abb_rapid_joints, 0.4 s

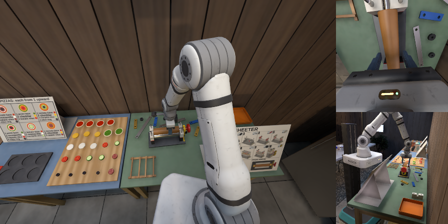R joints -33 34 120 0 26 105, 439 247 124, 0 0 -100, 95 31 0, 60. Torso joints 602. Base. Camera 0 166 810, 64 13 -76, 20 -98 0
MoveAbsJ [-33.0,34.0,119.7,0.3,26.3,104.7], vmax, fine, tool0;
g_MoveTo 59.8;
Set_torso [602.3];
Set_base [0.0,0.0,0.0];

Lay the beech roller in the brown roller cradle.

MoveAbsJ [-33.0,36.6,119.7,0.2,23.7,104.7], vmax, fine, tool0;
g_MoveTo 18.4;
Set_base [0.1,0.0,0.0];
